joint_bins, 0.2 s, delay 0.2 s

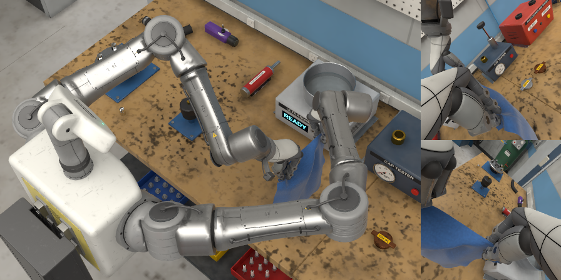R joints 78 66 -75 96 113 -58 -46, 671 -251 1160, 7 -11 -99, 10 99 -10, 0, tips 17 45 136, 26 58 137, 6 56 136, -11 51 132. L joints 111 9 -99 105 59 -67 114, 507 -252 1165, 1 1 -100, -95 31 0, 0, tips 16 -36 134, 25 -50 134, 8 -52 136, -11 -52 132. Torso joints 894. Camera -255 -811 2597, 40 45 -80, 68 -73 -7

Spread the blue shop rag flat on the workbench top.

125 113 117 130 109 141 143 1 128 128 128 128 128 128 128 128 128 128 128 128 114 135 114 138 108 128 139 0 128 128 128 128 128 128 128 128 128 128 128 128 131
